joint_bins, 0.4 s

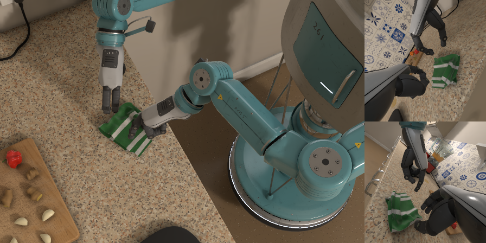R joints 51 22 -21 81 64 -75 -37, 602 -149 970, 14 20 -97, 52 82 24, 29, tips 15 25 124, 21 69 125, 4 69 125. L joints 90 8 -93 88 45 -79 65, 548 -23 964, 6 17 -98, -96 28 -1, 0, tips 33 -78 94, 29 -110 122, 5 -40 64. Torso joints 317. Camera 788 434 2094, -24 -37 -90, -88 47 4

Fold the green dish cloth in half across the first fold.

122 126 119 159 83 116 209 86 128 128 128 128 130 128 128 129 128 129 144 121 156 126 149 92 0 128 128 128 128 128 128 128 128 128 128
